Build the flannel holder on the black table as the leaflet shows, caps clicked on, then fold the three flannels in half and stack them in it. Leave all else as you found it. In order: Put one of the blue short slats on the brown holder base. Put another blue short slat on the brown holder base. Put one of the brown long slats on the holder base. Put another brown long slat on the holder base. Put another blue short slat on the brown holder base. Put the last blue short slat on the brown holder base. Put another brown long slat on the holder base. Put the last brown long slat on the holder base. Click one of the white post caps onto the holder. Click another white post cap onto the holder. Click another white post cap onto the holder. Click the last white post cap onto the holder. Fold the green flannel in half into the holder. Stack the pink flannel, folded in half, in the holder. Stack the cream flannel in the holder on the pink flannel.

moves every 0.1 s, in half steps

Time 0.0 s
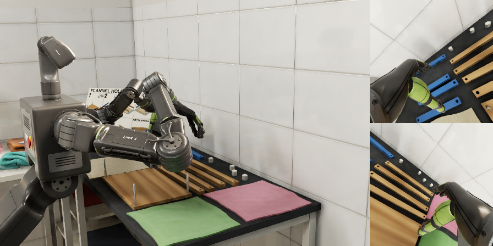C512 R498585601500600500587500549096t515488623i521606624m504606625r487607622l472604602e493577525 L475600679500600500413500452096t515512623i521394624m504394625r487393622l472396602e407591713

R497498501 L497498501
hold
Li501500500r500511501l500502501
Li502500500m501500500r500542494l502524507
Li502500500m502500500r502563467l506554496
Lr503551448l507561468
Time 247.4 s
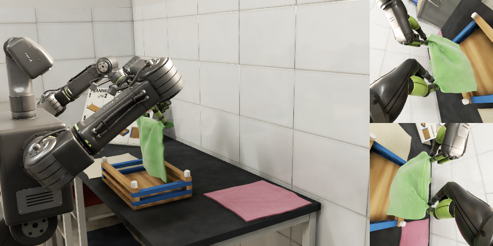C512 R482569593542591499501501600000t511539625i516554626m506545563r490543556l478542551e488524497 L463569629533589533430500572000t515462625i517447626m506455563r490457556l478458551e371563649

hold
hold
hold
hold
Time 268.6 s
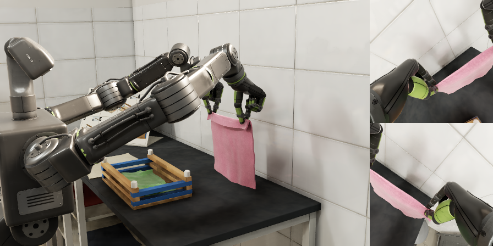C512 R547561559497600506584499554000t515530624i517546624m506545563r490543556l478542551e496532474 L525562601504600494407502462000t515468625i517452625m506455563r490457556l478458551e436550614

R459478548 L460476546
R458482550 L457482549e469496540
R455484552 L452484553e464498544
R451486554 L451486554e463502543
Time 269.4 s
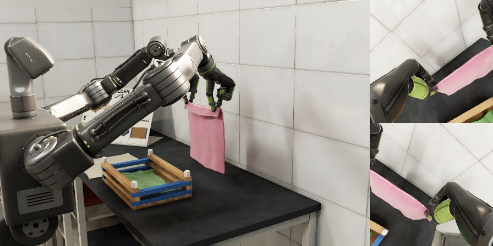C512 R527556582497600506584499554000t515530624i517546624m506545563r490543556l478542551e490525490 L505557623504600494407502462000t515468625i517452625m506455563r490457556l478458551e419551631

R445490544 L449494546
R441494544 L444494546
R440496541 L440494541
R441496537 L439494536
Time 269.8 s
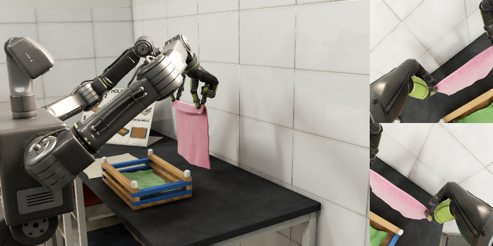C512 R514555591497600506584499554000t515530624i517546624m506545563r490543556l478542551e486523498 L492556633504600494408502462000t515468625i517452625m506455563r490457556l478458551e409553639

R441496532 L440496529
R444496520 L444496520
R445498509 L445496509e455504520
R445498497 L445498497
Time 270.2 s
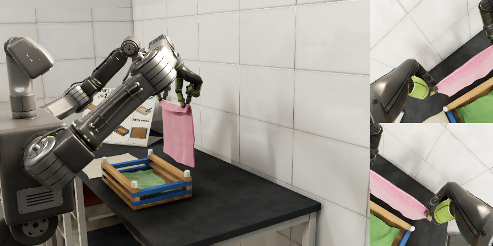C512 R502555595497600506584499554000t515530624i517546624m506545563r490543556l478542551e483520502 L480556637504600494408502462000t515468625i517452625m506455563r490457556l478458551e399556644

R445498490e485480493 L444498492
R441500485 L441502485
R440502483 L440502483
R442504479 L444504480
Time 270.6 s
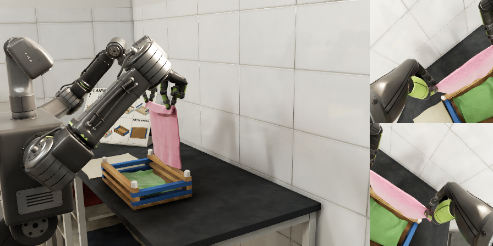C512 R490556593498600507584499554000t515530624i517546624m506545563r490543556l478542551e480516499 L467557635505600494408502462000t515468625i517452625m506455563r490457556l478458551e389558647

R446504477 L446504477
R452506476 L449506476
R457506474 L454504475
R457510474 L457508474
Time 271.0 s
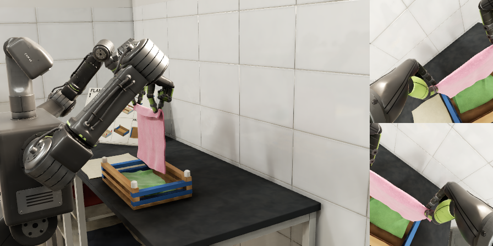C512 R480558588497600507584499554000t515531624i517546624m506545563r490543556l478542551e479513496 L457558630505600494408502462000t515468625i517452625m506455563r490457556l478458551e381560649

R459512475 L459510475
R460512478 L461512479
R463510480 L465512481e466504503
R466512479 L467512480e467500501
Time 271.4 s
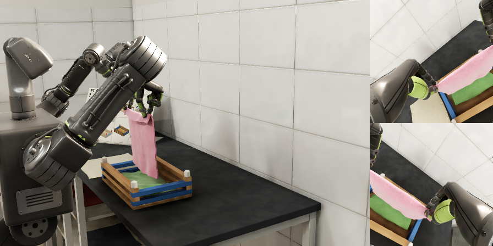C512 R471561583497600507584499554000t515531624i517546624m506545563r490543556l478542551e478511494 L449562626504600494408502462000t515468625i517452625m506455563r490457556l478458551e374561649

R468514479 L469512481
R472514481e490488497 L472514481
R474516485 L475516483
R478516487 L476516486
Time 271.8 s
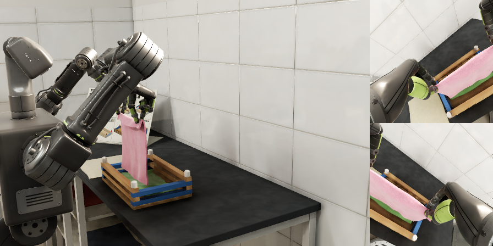C512 R465565580497600506584499554000t515531624i517546624m506545563r490543556l478542551e476509492 L443565622504600494407502462000t515468625i517452625m506455563r490457556l478458551e368562649

R481514489 L479514488
R489508491 L489508491
hold
hold
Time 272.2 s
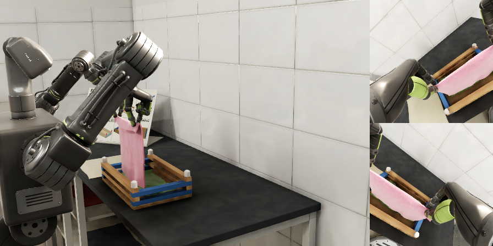C512 R463566579497600506584499554000t515531624i517546624m506545563r490543556l478542551e476509492 L441567621504600494408502462000t515468625i517452625m506455563r490457556l478458551e365563649

R499498497
hold
hold
R500498496 L499496495
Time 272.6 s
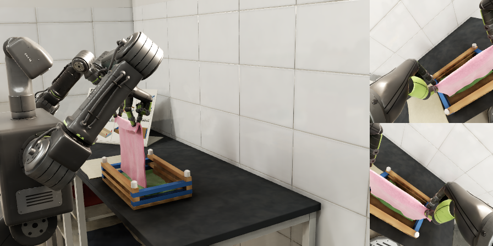C512 R463566579497600506584499554000t515531624i517546624m506545563r490543556l478542551e476509492 L441567621504600494407501462000t515468625i517452625m506455563r490457556l478458551e365563649

L500496493
R500498496
hold
hold
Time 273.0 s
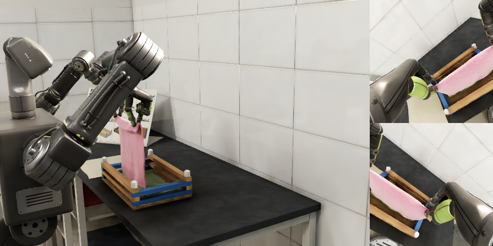C512 R464566578497600506584499554000t515531624i517546624m506545563r490543556l478542551e476509492 L441567620504600494407501462000t515468625i517452625m506455563r490457556l478458551e365563649

hold
hold
hold
hold
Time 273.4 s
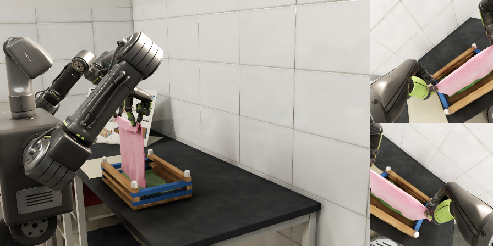C512 R463566579497600506584499554000t515531624i517546624m506545563r490543556l478542551e476509492 L441567621504600494407501462000t515468625i517452625m506455563r490457556l478458551e365563649

hold
hold
hold
hold
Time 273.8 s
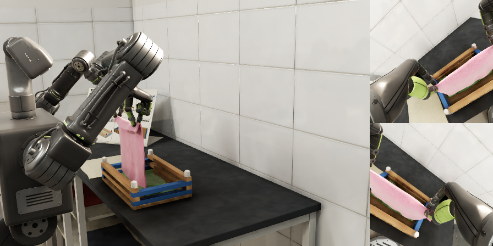C512 R463566579497600506584499554000t515531624i517546624m506545563r490543556l478542551e476509492 L441567621504600494407501462000t515468625i517452625m506455563r490457556l478458551e365563649

R498500496 L499498497
R492504493 L494504494
R485508491 L487508490
R481510489 L481510489
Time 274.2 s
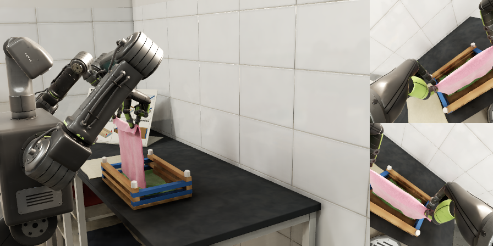C512 R461568578497600506584499554000t515531624i517546624m506545563r490543556l478542551e476509492 L440568620504600494407502462000t515468625i517452625m506455563r490457556l478458551e364563649

R483510490 L483510490
R489510491 L488510493
R494512494 L493510496
R498512496 L497510498
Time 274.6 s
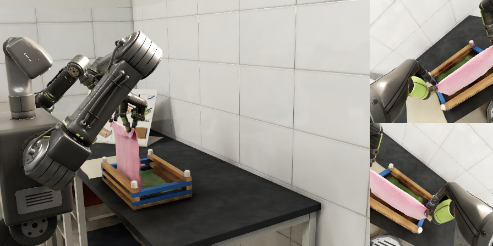C512 R459571576497600506584499554000t515531624i517546624m506545563r490543556l478542551e476509492 L437571619504600494408502462000t515468625i517452625m506455563r490457556l478458551e360564649

R498512496 L498510496
R503510499 L503510499
R509508501 L508508502
R512508503 L512508503
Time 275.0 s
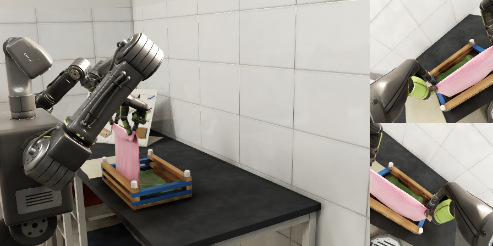C512 R460573577497600506584499554000t515531624i517546624m506545563r490543556l478542551e476510493 L438574619504600494407501462000t515468625i517452625m506455563r490457556l478458551e359565648

R511508504 L512508503
R511510504 L512508503
R511510504 L511508504
R513510506 L514508504
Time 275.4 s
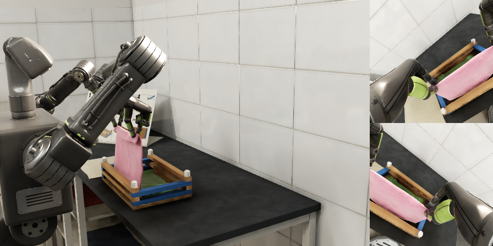C512 R463576579497600506584499554000t515531624i517546624m506545563r490543556l478542551e478512494 L441576621504600494407501462000t515468625i517452625m506455563r490457556l478458551e360566649

R517510506 L517510506
R517512506 L517512506
R516512508 L516512508
R516512508 L516512508
